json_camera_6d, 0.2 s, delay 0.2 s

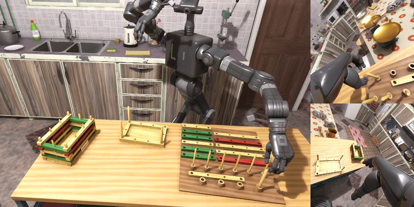R -40 -355 1119, -1 84 54, -78 33 -54, 96, tips 15 -12 123, 21 106 124, 4 106 125, -13 107 122, -28 104 102. L 451 244 819, -2 84 54, -2 -54 84, 29, tips 14 -24 124, 24 -68 125, 6 -69 125, -10 -40 66, -21 -39 60. Base. Camera 806, 2 -84 -54
{"right": {"position": [-0.040, -0.355, 1.119], "rotation": [0.630, 0.426, -0.649, -0.776, 0.330, -0.537], "gripper": 0.096, "thumb": [0.015, -0.012, 0.123], "index": [0.021, 0.106, 0.124], "middle": [0.004, 0.106, 0.125], "ring": [-0.013, 0.107, 0.122], "little": [-0.028, 0.104, 0.102]}, "left": {"position": [0.451, 0.244, 0.819], "rotation": [-1.000, -0.005, -0.028, -0.021, -0.537, 0.844], "gripper": 0.029, "thumb": [0.014, -0.024, 0.124], "index": [0.024, -0.068, 0.125], "middle": [0.006, -0.069, 0.125], "ring": [-0.010, -0.040, 0.066], "little": [-0.021, -0.039, 0.060]}, "base": [0.000, 0.000, 0.000]}

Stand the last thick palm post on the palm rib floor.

{"right": {"position": [-0.040, -0.355, 1.119], "rotation": [0.630, 0.426, -0.649, -0.776, 0.330, -0.537], "gripper": 0.096, "thumb": [0.015, -0.012, 0.123], "index": [0.021, 0.106, 0.124], "middle": [0.004, 0.106, 0.125], "ring": [-0.013, 0.107, 0.122], "little": [-0.028, 0.104, 0.102]}, "left": {"position": [0.449, 0.249, 0.824], "rotation": [-1.000, -0.006, -0.028, -0.021, -0.537, 0.843], "gripper": 0.029, "thumb": [0.015, -0.024, 0.124], "index": [0.024, -0.068, 0.125], "middle": [0.006, -0.069, 0.125], "ring": [-0.010, -0.040, 0.066], "little": [-0.021, -0.039, 0.059]}, "base": [0.000, 0.000, 0.000]}
